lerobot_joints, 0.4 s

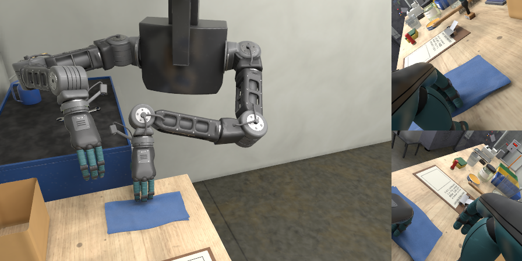R joints 80 51 -70 104 -105 68 -160, 585 -167 1050, 1 1 -100, 84 54 1, 60, tips 15 9 124, 21 84 126, 4 84 126, -13 85 121. L joints 60 6 -71 92 21 -102 88, 539 -73 919, 3 -7 -100, -95 -31 0, 23, tips 15 -28 124, 21 -65 125, 4 -66 125, -12 -66 122. Torso joints 317. Base. Camera 1151 111 1515, -86 -4 -52, -7 100 4
{"right_j1.pos": 80.1, "right_j2.pos": 51.3, "right_j3.pos": -69.5, "right_j4.pos": 103.8, "right_j5.pos": -105.4, "right_j6.pos": 67.9, "right_j7.pos": -160.5, "right_grip.pos": 62, "right_thumb_x.pos": 14.6, "right_thumb_y.pos": 9.2, "right_thumb_z.pos": 124.4, "right_index_x.pos": 21.0, "right_index_y.pos": 83.7, "right_index_z.pos": 125.9, "right_middle_x.pos": 3.9, "right_middle_y.pos": 84.0, "right_middle_z.pos": 125.6, "right_ring_x.pos": -12.9, "right_ring_y.pos": 85.2, "right_ring_z.pos": 121.1, "left_j1.pos": 60.2, "left_j2.pos": 5.6, "left_j3.pos": -70.8, "left_j4.pos": 92.0, "left_j5.pos": 21.3, "left_j6.pos": -101.8, "left_j7.pos": 87.7, "left_grip.pos": 23, "left_thumb_x.pos": 15.0, "left_thumb_y.pos": -28.1, "left_thumb_z.pos": 124.0, "left_index_x.pos": 20.9, "left_index_y.pos": -65.3, "left_index_z.pos": 125.1, "left_middle_x.pos": 4.0, "left_middle_y.pos": -66.0, "left_middle_z.pos": 125.3, "left_ring_x.pos": -12.3, "left_ring_y.pos": -65.6, "left_ring_z.pos": 121.9, "t1.pos": 316.7, "forward.pos": 0.0, "left.pos": 0.0, "turn_left.pos": 0.0}

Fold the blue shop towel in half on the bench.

{"right_j1.pos": 80.1, "right_j2.pos": 51.3, "right_j3.pos": -69.5, "right_j4.pos": 103.8, "right_j5.pos": -105.4, "right_j6.pos": 67.8, "right_j7.pos": -160.4, "right_grip.pos": 62, "right_thumb_x.pos": 14.8, "right_thumb_y.pos": 8.9, "right_thumb_z.pos": 124.4, "right_index_x.pos": 21.0, "right_index_y.pos": 83.9, "right_index_z.pos": 125.9, "right_middle_x.pos": 3.9, "right_middle_y.pos": 84.2, "right_middle_z.pos": 125.6, "right_ring_x.pos": -12.8, "right_ring_y.pos": 85.3, "right_ring_z.pos": 121.1, "left_j1.pos": 69.8, "left_j2.pos": 9.5, "left_j3.pos": -71.6, "left_j4.pos": 98.3, "left_j5.pos": 32.1, "left_j6.pos": -107.3, "left_j7.pos": 89.2, "left_grip.pos": 45, "left_thumb_x.pos": 15.0, "left_thumb_y.pos": -17.5, "left_thumb_z.pos": 124.0, "left_index_x.pos": 21.0, "left_index_y.pos": -76.2, "left_index_z.pos": 125.2, "left_middle_x.pos": 4.0, "left_middle_y.pos": -76.4, "left_middle_z.pos": 125.6, "left_ring_x.pos": -12.3, "left_ring_y.pos": -77.2, "left_ring_z.pos": 121.9, "t1.pos": 317.3, "forward.pos": -0.1, "left.pos": 0.2, "turn_left.pos": 0.0}
